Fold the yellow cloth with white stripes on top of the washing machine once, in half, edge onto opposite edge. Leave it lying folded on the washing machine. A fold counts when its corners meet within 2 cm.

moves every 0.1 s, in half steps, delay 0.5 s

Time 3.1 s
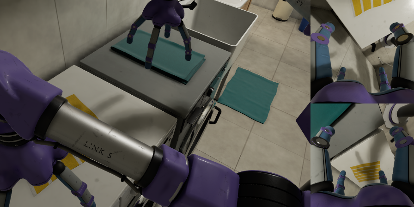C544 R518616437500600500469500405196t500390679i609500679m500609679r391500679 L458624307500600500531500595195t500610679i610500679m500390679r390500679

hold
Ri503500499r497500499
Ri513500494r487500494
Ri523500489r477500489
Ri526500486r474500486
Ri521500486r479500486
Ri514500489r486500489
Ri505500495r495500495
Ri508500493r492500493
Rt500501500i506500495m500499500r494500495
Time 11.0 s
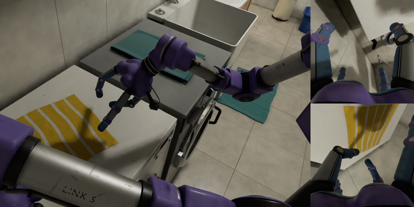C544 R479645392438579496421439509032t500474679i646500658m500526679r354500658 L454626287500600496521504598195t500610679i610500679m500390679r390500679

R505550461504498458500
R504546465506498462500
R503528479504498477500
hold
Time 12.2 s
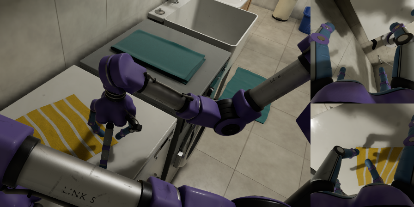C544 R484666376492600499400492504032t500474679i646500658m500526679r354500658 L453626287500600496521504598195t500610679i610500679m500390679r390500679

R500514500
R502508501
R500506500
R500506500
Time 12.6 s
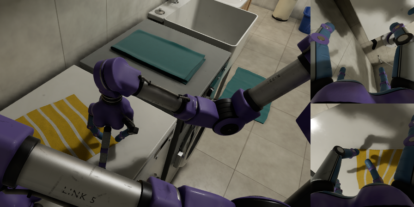C544 R483671376499600500400499504032t500474679i646500658m500526679r354500658 L454626287500600496521504598195t500610679i610500679m500390679r390500679

R500506500
hold
Rt500500501
hold
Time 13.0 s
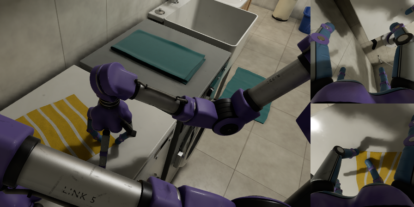C544 R483674376500600500400500504032t500474678i646500658m500526679r354500658 L454626287500600496521504598195t500610679i610500679m500390679r390500679

hold
Rt500504500m500496500
Rt500505500
Rm500496500
R502506501t500504501m500496501
Rt500504501m500496501
Rt500504500m500496500
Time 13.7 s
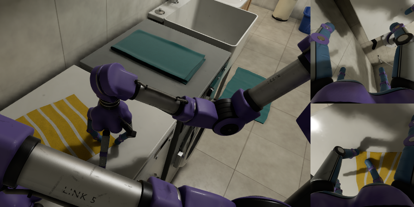C544 R483674376500600500400500504030t500475679i646500658m500525678r354500658 L454626287500600496521504598195t500610679i610500679m500390679r390500679

Rt500505500m500495500
Rt500504500m500496500
Rt500504501m500496501
Rt500504501m500496501
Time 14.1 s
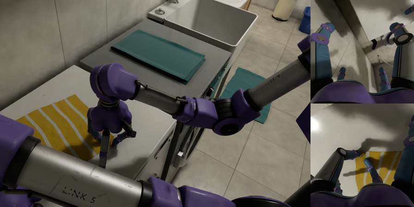C544 R483674376500600500400500504018t500482679i646500658m500519679r354500658 L454626287500600496521504598195t500610679i610500679m500390679r390500679

Rt500504501m500496501
Rt500505500m500496500
Rt500503499m500498499
Rt500514492i497500503m500481489r503500503
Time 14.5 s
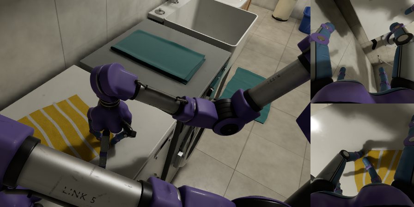C544 R483674376500600500400500504006t500488678i646500658m500514678r354500658 L454626287500600496521504598195t500610679i610500679m500390679r390500679

R500506500t500525483i493500506m500466475r507500506
Rt500533475i493500506m500456462r507500506
Ri492500506m500457463r508500506
Rt500528478i492500506m500460465r508500506
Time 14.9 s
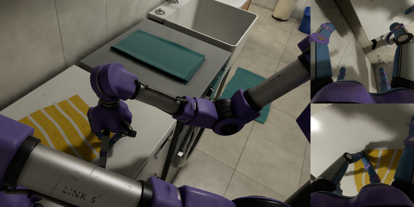C544 R483674376499600500400499504000t500492680i646500658m500510680r354500658 L454626287500600496521504598195t500610679i610500679m500390679r390500679

Ri492500506r508500506
Ri492500505r508500505
Ri492500505r508500505
Ri493500504r507500504
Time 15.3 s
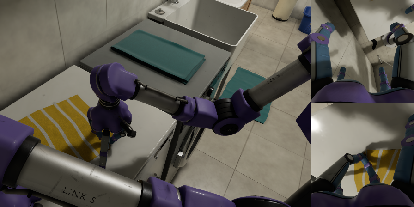C544 R483674376500600500400500504000t500496678i640500663m500507678r360500663 L454626287500600496521504598195t500610679i610500679m500390679r390500679

R500498500i492500504r508500504
R503492499
R506484501i494500503r506500503
R509474501i494500503r506500503
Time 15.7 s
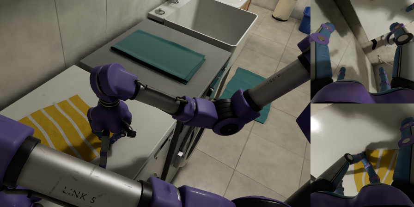C544 R483674376500600500400500504000t500495678i629500670m499507678r371500670 L454626287500600496521504598195t500610679i610500679m500390679r390500679

R512470500
R507478500
hold
hold
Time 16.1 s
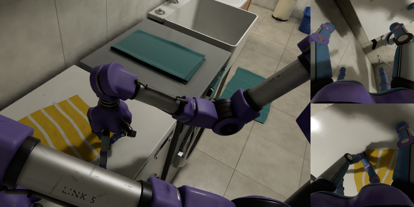C544 R483673376500600500400500504000t500495678i621500675m499507678r379500675 L454626287500600496521504598195t500610679i610500679m500390679r390500679

hold
hold
R498496499501500503500t500524481i502500499m501464470r498500499
R497492501500500507500t500504493i514500492m501485486r486500492
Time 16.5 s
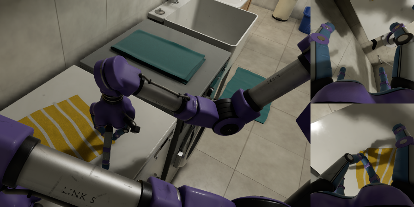C544 R485668376499600500400499504000t500495678i616500677m499507678r384500677 L454626287500600496521504598195t500610679i610500679m500390679r390500679

R497490501499500509500t500485500i524500486m501511498r476500486
R497492501499500509500t500479501i522500486m500522502r478500486
R497496501499500506500t500481502i516500488r484500488
Rt500490501i506500495m500514504r494500495
R500500500m500504501
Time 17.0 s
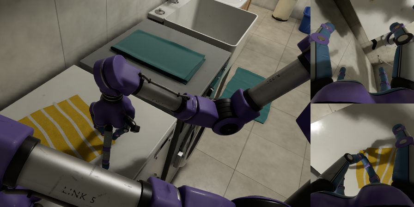C544 R485668376498600500400498504000t500494678i617500677m499507678r383500677 L454626287500600496521504598195t500610679i610500679m500390679r390500679

Ri505500496r495500496
Rt500501500
Rm500499500
Ri502500498r498500498
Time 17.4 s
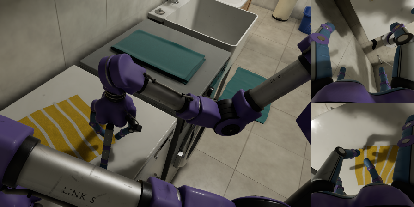C544 R484666376493600499400493504033t500474678i640500663m500526678r360500663 L454626287500600496521504598195t500610679i610500679m500390679r390500679

R503506499501506498500
R507516500500516496500t500501500i503500497m500499500r497500497
R510524499500522493500
R510526499500524493500
R508526498501524494500
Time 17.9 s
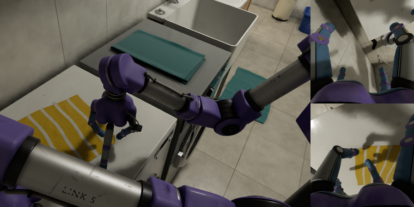C544 R484666376493600499400493504034t500473679i644500660m500527679r356500660 L454626287500600496521504598195t500610679i610500679m500390679r390500679

R507526500501524494500
R504522500500520496500
R502514501
R500510500
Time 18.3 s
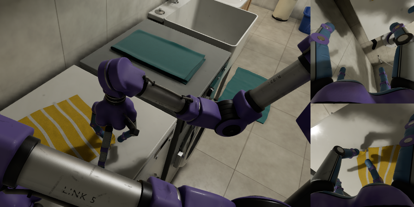C544 R486670376497600500402497518033t500474678i644500660m500526679r356500660 L454626287500600496521504598195t500610679i610500679m500390679r390500679

R500508500
Rt500500501m500501501
R502506501
R502504501
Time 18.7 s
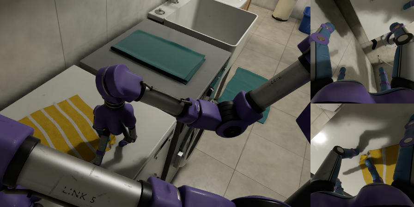C544 R487674376500600500405500532031t500474678i644500660m500525678r356500660 L454626287500600496521504598195t500610679i610500679m500390679r390500679

Rm501502501
Rt500505500i502500498m500496500r498500498
hold
Rt500505500m500496500
Rt500505500i503500497m500496500r497500497
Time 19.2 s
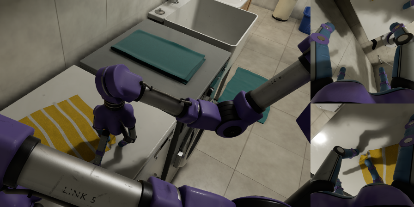C544 R487674376500600500405500531031t500475679i644500660m500525678r356500660 L454626287500600496521504598195t500610679i610500679m500390679r390500679

Rt500505500m500496500
Rt500505500m500496500
Rt500505500m500496501
Rt500505500m500496501
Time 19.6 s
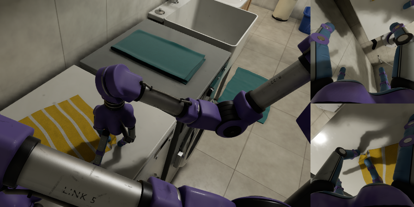C544 R487674376500600500405500531022t500480679i643500661m500521678r357500661 L454626287500600496521504598195t500610679i610500679m500390679r390500679

Rt500505500m500496500
Rt500505500m500496500
Rt500504500m500496500
R502506501t500505500
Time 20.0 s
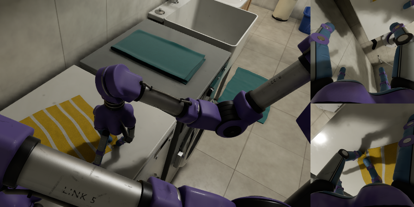C544 R487674376500600500405500531011t500486679i642500661m500516678r358500661 L454626287500600496521504598195t500610679i610500679m500390679r390500679

Rt500505500m500496500
R502506501t500507500m500501500
Rt500513492i502500498m500482490r498500498
R500506500t500524483i499500501m500466476r501500501
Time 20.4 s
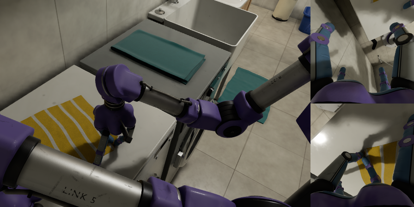C544 R487674376500600500405500531000t500491679i642500661m500511679r358500661 L454626287500600496521504598195t500610679i610500679m500390679r390500679

Rt500532474i495500504m500454462r505500504
R502504501i493500505r507500505
Ri492500506m500457464r508500506
Ri492500506r508500506
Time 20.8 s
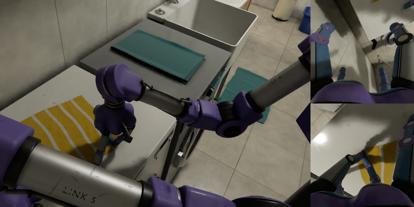C544 R487674376500600500405500531000t500494681i642500662m500513680r358500661 L454626287500600496521504598195t500610679i610500679m500390679r390500679

Ri492500505r508500505
Ri496500503r504500503
hold
Ri498500501r502500501
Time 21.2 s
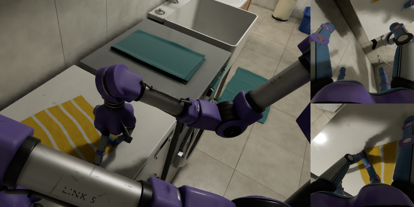C544 R487674376500600500405500531000t500494680i634500667m500510679r366500667 L454626287500600496521504598195t500610679i610500679m500390679r390500679

Ri500500499r500500499
Rr499500499
hold
hold
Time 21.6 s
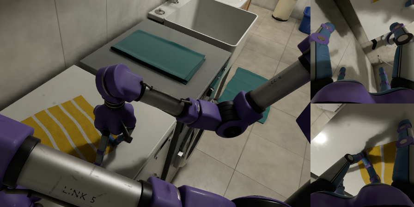C544 R487674376500600501405500531000t500494680i629500671m500510679r371500671 L454626287500600496521504598195t500610679i610500679m500390679r390500679

Ri506500496
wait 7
Rt500530477
hold
R502498501
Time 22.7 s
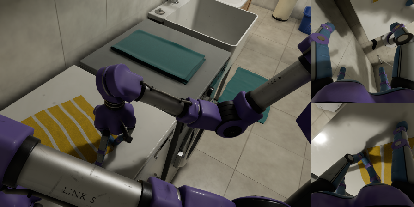C544 R487674376500600500405500531000t500494680i624500674m501510679r376500674 L454626287500600496521504598195t500610679i610500679m500390679r390500679

R512492500497500505500
R526484499496500511500
R540480498496500514500
R548478498497500512500
R552480498496500511500
